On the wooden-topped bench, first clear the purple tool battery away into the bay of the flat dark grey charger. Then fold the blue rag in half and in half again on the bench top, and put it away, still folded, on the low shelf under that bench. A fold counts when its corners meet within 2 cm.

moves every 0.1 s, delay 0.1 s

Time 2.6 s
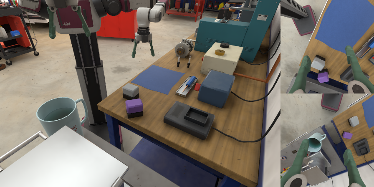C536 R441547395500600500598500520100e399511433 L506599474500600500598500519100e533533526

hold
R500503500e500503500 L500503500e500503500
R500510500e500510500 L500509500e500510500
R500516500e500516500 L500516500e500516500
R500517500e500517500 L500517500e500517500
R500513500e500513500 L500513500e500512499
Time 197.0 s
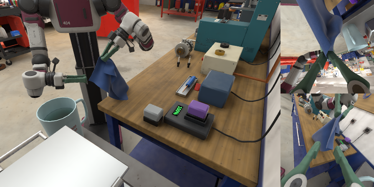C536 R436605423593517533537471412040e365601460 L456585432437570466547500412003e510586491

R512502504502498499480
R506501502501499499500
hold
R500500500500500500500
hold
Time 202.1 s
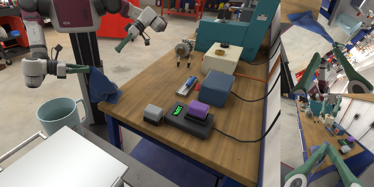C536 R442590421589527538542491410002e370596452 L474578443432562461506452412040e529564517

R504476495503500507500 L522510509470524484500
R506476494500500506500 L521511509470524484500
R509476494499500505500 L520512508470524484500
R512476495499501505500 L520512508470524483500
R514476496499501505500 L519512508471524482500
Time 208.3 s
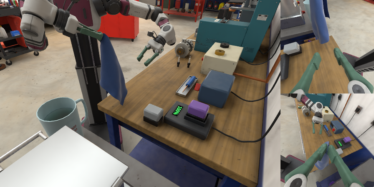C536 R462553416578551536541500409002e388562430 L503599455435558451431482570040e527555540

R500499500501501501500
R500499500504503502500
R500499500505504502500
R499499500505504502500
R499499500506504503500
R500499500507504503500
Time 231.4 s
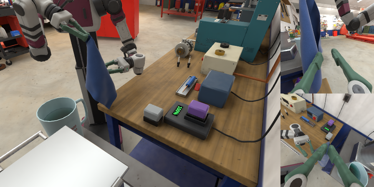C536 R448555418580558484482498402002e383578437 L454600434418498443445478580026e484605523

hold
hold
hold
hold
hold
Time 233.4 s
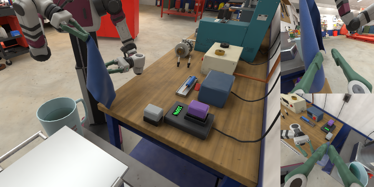C536 R448555418580558484482498402002e383578437 L454600434418498443445478580026e484605523

hold
hold
hold
hold
L497500498500500501500
L494499496
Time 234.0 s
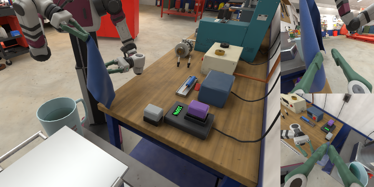C536 R448555418580558484482498402002e383578437 L454600434418498443445478580026e484605523

L491499494500501501500
L489499493501502501500
L489499493501502501500
L490499493500501501500
L492499494500501501500
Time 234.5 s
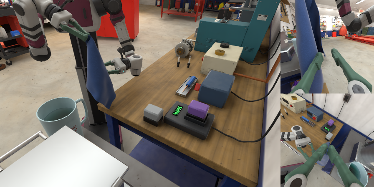C536 R448555418580558484482498402002e383578437 L449599431417497445447476581026e481607519

L493500496501501501488
L496500497
L500500498500500500474
L501500499
L501500499
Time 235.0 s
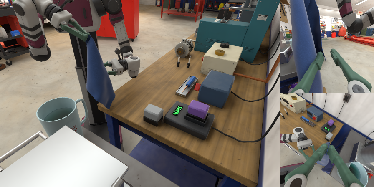C536 R448555418580558484482498402002e383578437 L446599428416496445448475582017e478608516

L502500498
L502501498
hold
hold
hold
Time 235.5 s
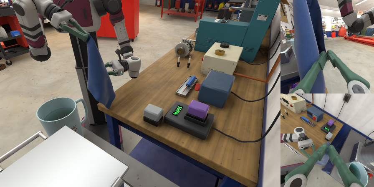C536 R448555418580558484482498402002e383578437 L447599428416496445448475582001e479607515

hold
hold
hold
hold
hold
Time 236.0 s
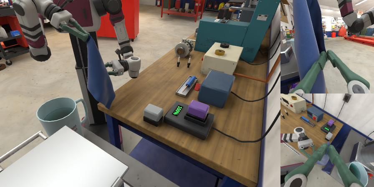C536 R448555418580558484482498402002e383578437 L447599428416496445448475582001e479607515

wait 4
L499499500500500500525
L499499501
L499499502
L499500502
L499500501
hold
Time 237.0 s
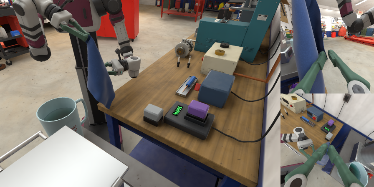C536 R448555418580558484482498402002e383578437 L447599428416496445448475582010e479608516

hold
hold
hold
hold
hold
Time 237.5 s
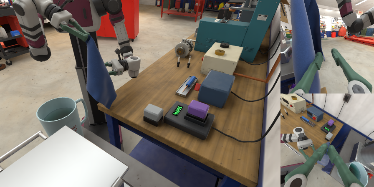C536 R448555418580558484482498402002e383578437 L447599428416496445448475582026e478608516

hold
hold
hold
hold
hold
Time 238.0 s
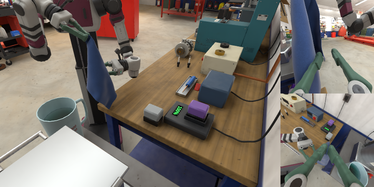C536 R448555418580558484482498402002e383578437 L447599428416496445448475582026e478608516

hold
hold
hold
L498501499
L496502498500500500490
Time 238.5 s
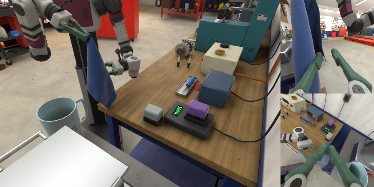C536 R448555418580558484482498402002e383578437 L447599428416496445448475582026e478608516

L496502498
L496502498
hold
hold
L500500500500500500482
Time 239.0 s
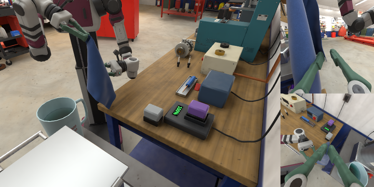C536 R448555418580558484482498402002e383578437 L445600427416496445448475582016e477608515

hold
hold
hold
hold
hold
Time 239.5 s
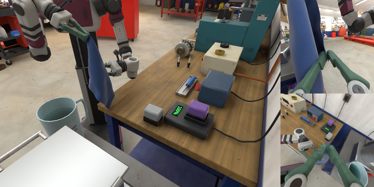C536 R448555418580558484482498402002e383578437 L445600427416496445448475582002e477608515

hold
hold
L499499500
hold
hold
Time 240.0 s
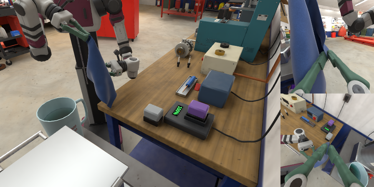C536 R448555418580558484482498402002e383578437 L445600428416496445448475582001e477608515

hold
hold
hold
L500500500
hold
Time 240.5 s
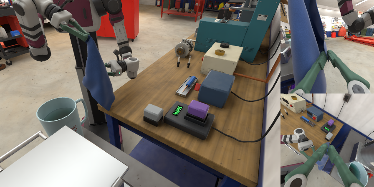C536 R448555418580558484482498402002e383578437 L445600427416496445448475582001e477608515

hold
hold
hold
hold
hold
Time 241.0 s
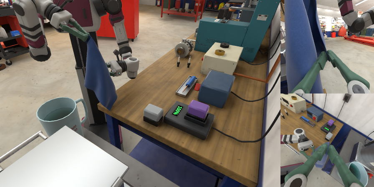C536 R448555418580558484482498402002e383578437 L445600427416496446448475582002e477608515

hold
hold
hold
L499500500
L500499502
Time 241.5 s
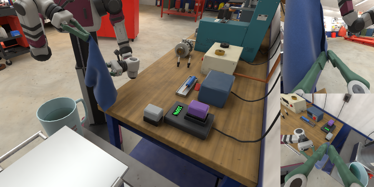C536 R448555418579559484482498402002e383578437 L445600428416495445448475582001e477608515

L503497505
L506496507
L508496508
L506495508
L505496508
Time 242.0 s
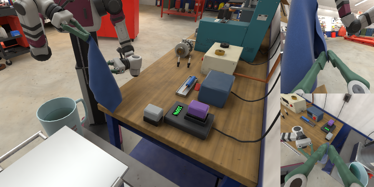C536 R449555418580558484482498402002e383578437 L449598431416496446448475582002e480607518

L502497505
hold
hold
L499500499
hold
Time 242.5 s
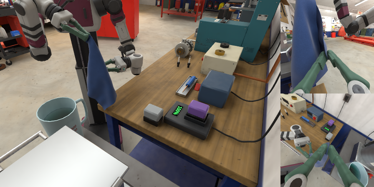C536 R448555419580558484482498402002e383578437 L450597433416496445448475582002e482606521

hold
hold
hold
hold
hold
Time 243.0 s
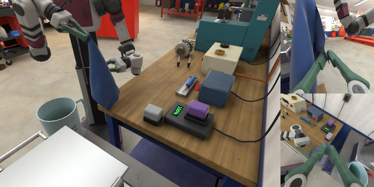C536 R448555418580558484482498402002e383578437 L450597433416496445448475582002e482606520

hold
hold
hold
hold
hold
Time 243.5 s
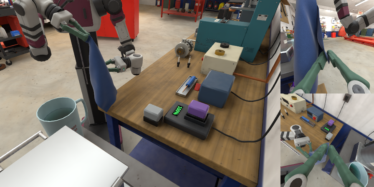C536 R448555418580558484482498402002e383578437 L450597433417496445448475581001e482607521

hold
hold
hold
hold
hold
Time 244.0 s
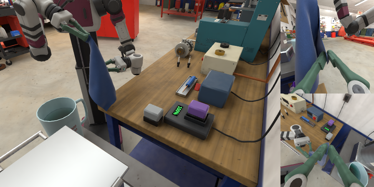C536 R448555418580558484482498402002e383578437 L450597433416496445448475582001e482606521

hold
hold
hold
hold
hold
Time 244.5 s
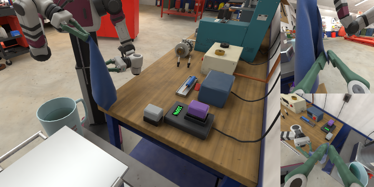C536 R448555418580558484482498402002e383578437 L450597433416496445448475582001e482606520

hold
hold
hold
hold
hold
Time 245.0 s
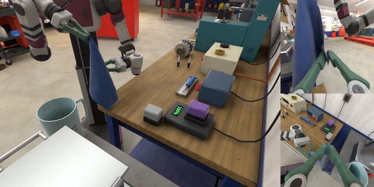C536 R448555418580558484482498402002e383578437 L450597433416496445448475581002e482606521

hold
hold
hold
hold
hold
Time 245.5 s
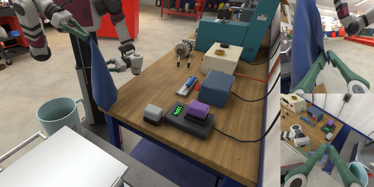C536 R448555418580558484482498402002e383578437 L450597433416496445448475582001e482606520

hold
hold
hold
hold
hold
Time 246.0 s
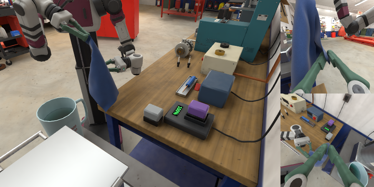C536 R448555418580558484482498402002e383578437 L450597433416496445448475582002e482606520

hold
hold
hold
hold
hold
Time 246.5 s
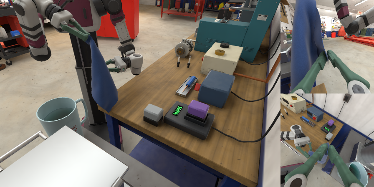C536 R448555418580558484482498402002e383578437 L450597433416496445448475582001e482606520

hold
hold
hold
hold
hold
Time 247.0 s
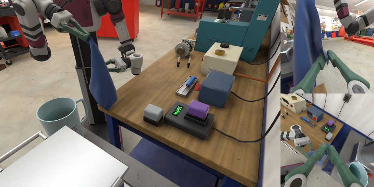C536 R448555418580558484482498402002e383578437 L450597433416496445448475582001e482607520

hold
hold
hold
hold
hold
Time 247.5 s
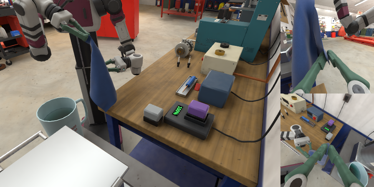C536 R448555418580558484482498402002e383578437 L450597433416496445448475582002e482606520

hold
hold
hold
hold
hold
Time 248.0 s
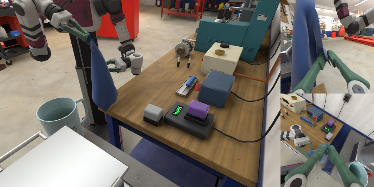C536 R448555418580558484482498402002e383578437 L450597433416496445448475582001e482606520

hold
hold
hold
hold
hold
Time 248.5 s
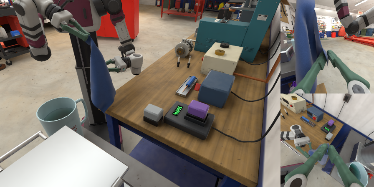C536 R448555419580558484482498402002e383578437 L450597433416496445448475581002e482606521

hold
L499500500
hold
hold
hold
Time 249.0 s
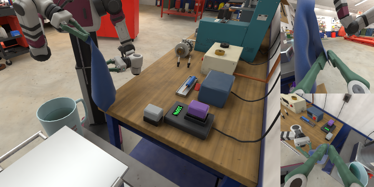C536 R448555418580558484482498402002e383578437 L450597433416496445448475582002e482606520

hold
hold
hold
hold
hold
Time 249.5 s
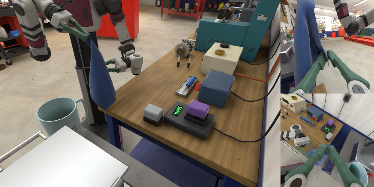C536 R448555418580558484482498402002e383578437 L450597433416496446448475582001e482606520

hold
hold
hold
hold
hold
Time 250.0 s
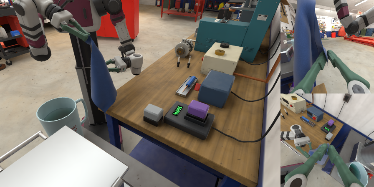C536 R448555418580558484482498402002e383578437 L450597433416496445448475582002e482606520

hold
hold
hold
hold
hold
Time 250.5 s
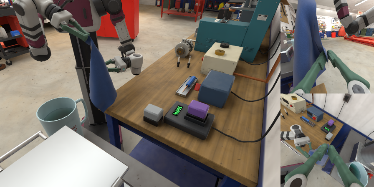C536 R448555418580558484482498402002e383578437 L450597433416496445448475582002e482606521

hold
hold
hold
hold
hold
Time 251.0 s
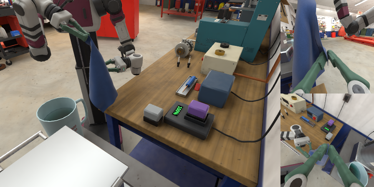C536 R448555418580558484482498402002e383578437 L450597433416496445448475582002e482606520

hold
hold
hold
hold
hold
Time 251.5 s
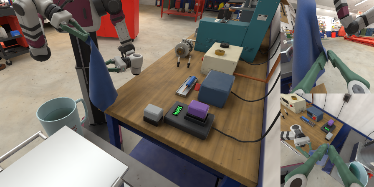C536 R448555418580558484482498402002e383578437 L450597433416496445448475582002e482606520

hold
hold
hold
hold
hold
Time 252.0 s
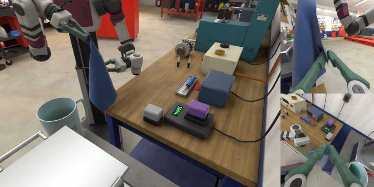C536 R448555418580558484482498402002e383578437 L450597433416496445448475582002e482606520

hold
hold
hold
hold
hold
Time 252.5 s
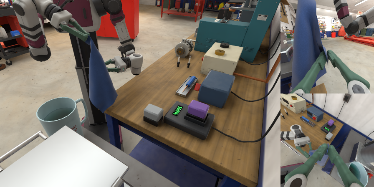C536 R448555418580558484482498402002e383578437 L450597433416496445448475582002e482606520

hold
hold
hold
hold
hold
